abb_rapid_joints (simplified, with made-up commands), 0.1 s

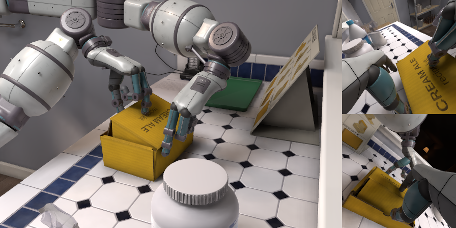R joints 67 2 -51 108 -10 -110 48, 707 116 125, 23 -15 -96, 97 -9 25, 35, tips 21 20 153, 21 98 155, 9 54 93. L joints 107 22 -92 46 129 -83 -69, 849 97 82, -24 1 -97, 5 100 0, 76, tips 21 7 153, 21 -123 154, 9 -55 93. Torso joints 488. Base. Camera 1149 -580 474, -39 82 -41, 90 43 0
T_ROB_R: MoveAbsJ [67.3,2.2,-51.3,107.7,-9.8,-110.1,47.7], v10, fine, tool0;
T_ROB_R: g_MoveTo 35.0;
T_ROB_R: Set_thumb [21.3,20.5,153.3];
T_ROB_R: Set_index [21.0,97.6,154.8];
T_ROB_R: Set_middle [8.7,54.2,92.9];
T_ROB_L: MoveAbsJ [107.1,21.8,-92.5,45.8,129.3,-82.8,-68.8], v10, fine, tool0;
T_ROB_L: g_MoveTo 75.8;
T_ROB_L: Set_thumb [21.4,7.4,152.8];
T_ROB_L: Set_index [21.1,-123.1,154.2];
T_ROB_L: Set_middle [8.7,-54.6,92.7];
Set_torso [488.2];
Set_base [0.0,0.0,0.0];

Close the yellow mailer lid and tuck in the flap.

T_ROB_R: MoveAbsJ [66.1,2.5,-52.0,108.7,-10.5,-110.3,48.2], v80, fine, tool0;
T_ROB_R: g_MoveTo 47.9;
T_ROB_R: Set_thumb [21.4,10.2,153.3];
T_ROB_R: Set_index [22.0,107.2,154.8];
T_ROB_R: Set_middle [8.7,54.2,93.0];
T_ROB_L: Set_thumb [21.7,6.9,152.9];
T_ROB_L: Set_index [21.1,-122.3,154.7];
T_ROB_L: Set_middle [8.8,-54.6,92.8];
Set_base [-0.2,0.0,0.0];
